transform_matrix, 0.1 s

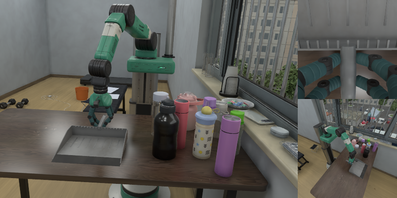R 602 -167 853, -7 0 -100, 0 -100 0, 15, tips 19 -14 145, 18 17 146, -18 16 146, -18 -15 146. Camera 1583 42 1267, -96 -1 -28, -2 100 5
matrix: 0.998 0.003 -0.068 0.602 0.003 -1.000 0.002 -0.167 -0.068 -0.002 -0.998 0.853; gripper: 0.015; thumb: 0.019 -0.014 0.145; index: 0.018 0.017 0.146; middle: -0.018 0.016 0.146; ring: -0.018 -0.015 0.146

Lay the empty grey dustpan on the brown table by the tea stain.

matrix: 0.998 0.003 -0.060 0.602 0.003 -1.000 0.001 -0.167 -0.060 -0.002 -0.998 0.849; gripper: 0.000; thumb: 0.019 0.019 0.124; index: 0.018 -0.028 0.116; middle: -0.018 -0.026 0.118; ring: -0.018 0.024 0.123
